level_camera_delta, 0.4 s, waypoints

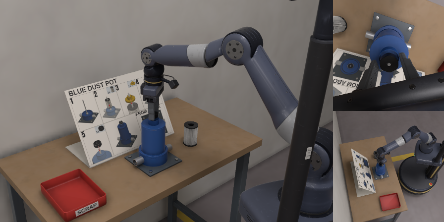R -33 664 1306, 1 100 0, -26 0 -97, 45. Camera 866, 1 45 89, 100 -2 0

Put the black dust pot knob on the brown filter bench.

R500500500500596500500
